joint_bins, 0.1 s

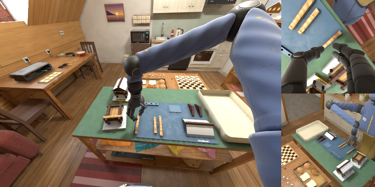R joints 112 15 -107 127 -70 11 70, 531 21 950, -1 -1 -100, -65 76 0, 23, tips 0 -23 177, 15 22 178, -15 22 178. Torso joints 651. Base. Camera 142 -29 1479, 76 5 -65, 4 -100 -2

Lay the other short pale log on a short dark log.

128 133 126 131 128 126 141 38 128 128 128 128 128 128 128 128 128 127 128 128 128
